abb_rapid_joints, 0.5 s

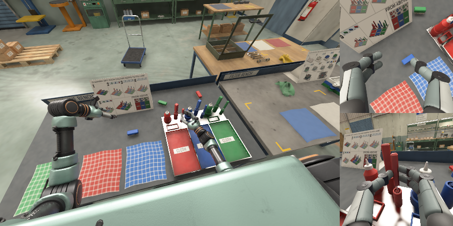R joints -7 8 77 132 -27 -37, 571 -213 122, 94 34 -6, 34 -94 -2, 9, tips 0 -15 146, 12 11 147, -12 12 146. L joints 17 19 105 37 -93 65, 575 254 250, 43 -30 -85, -58 -82 0, 61, tips 0 40 145, 12 -38 146, -12 -39 146. Torso joints 879. Base. Head -12 54. Camera 124 -15 791, 57 -12 -81, -21 -98 0
T_ROB_R: MoveAbsJ [-6.6,7.7,77.2,132.1,-26.8,-37.0], vmax, fine, tool0;
T_ROB_R: g_MoveTo 9.4;
T_ROB_R: Set_thumb [0.0,-14.8,146.0];
T_ROB_R: Set_index [11.5,11.3,146.7];
T_ROB_R: Set_middle [-11.5,12.0,145.5];
T_ROB_L: MoveAbsJ [17.2,19.2,105.3,36.7,-92.8,65.1], vmax, fine, tool0;
T_ROB_L: g_MoveTo 61.5;
T_ROB_L: Set_thumb [0.0,39.9,145.0];
T_ROB_L: Set_index [11.5,-38.5,146.3];
T_ROB_L: Set_middle [-11.5,-38.8,146.2];
Set_torso [878.7];
Set_base [0.0,0.0,0.0];
Set_head [-11.9,54.0];

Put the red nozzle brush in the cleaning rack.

T_ROB_R: MoveAbsJ [-6.7,7.8,77.4,132.0,-26.7,-36.9], vmax, fine, tool0;
T_ROB_R: g_MoveTo 27.9;
T_ROB_R: Set_thumb [0.0,-25.3,145.3];
T_ROB_R: Set_index [11.5,23.6,146.0];
T_ROB_R: Set_middle [-11.5,23.1,145.7];
T_ROB_L: g_MoveTo 61.7;
T_ROB_L: Set_thumb [0.0,40.1,145.0];
T_ROB_L: Set_index [11.5,-38.7,146.3];
T_ROB_L: Set_middle [-11.5,-39.1,146.3];
Set_base [0.0,0.2,0.0];
Set_head [-12.0,54.0];
